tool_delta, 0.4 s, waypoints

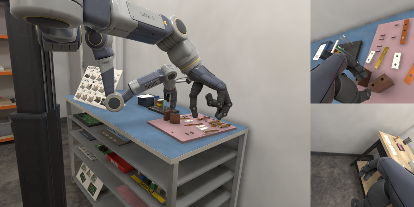R 151 172 575, 1 100 0, 100 -1 0, 49, tips 15 14 125, 24 79 126, 6 78 125, -10 40 66, -21 40 60. L 109 320 1172, 0 100 0, -20 0 -98, 23, tips 15 -28 124, 24 -66 125, 6 -65 125, -10 -41 66, -22 -39 59. Base. Camera 428, 1 25 97, 100 -4 0

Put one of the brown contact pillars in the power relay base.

R500500500500500500501t500500500m500499500r500500500l500500499 L508499516500500500507t500504500i500497500m500496500r500500500l501500501 B500500500
